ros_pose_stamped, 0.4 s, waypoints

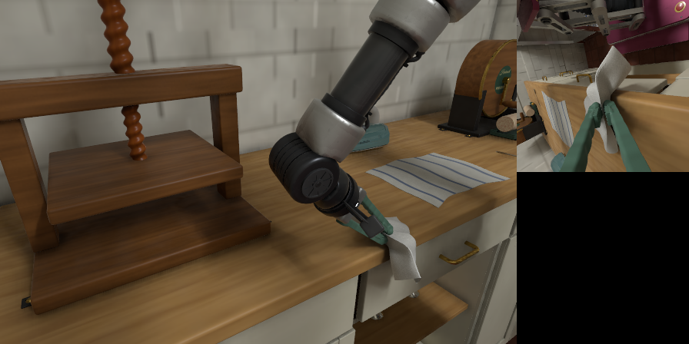R 299 -363 28, -74 -4 -67, 67 3 -74, 2. Camera 740 -28 372, -45 -80 -39, -87 50 -2
pose: {position: {x: 0.2991, y: -0.3629, z: 0.0277}, orientation: {x: -0.629, y: -0.664, z: 0.294, w: 0.276}}
gripper: {position: 0.0019}

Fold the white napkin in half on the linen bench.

pose: {position: {x: 0.2986, y: -0.3617, z: 0.0266}, orientation: {x: -0.590, y: -0.637, z: 0.364, w: 0.337}}
gripper: {position: 0.0047}
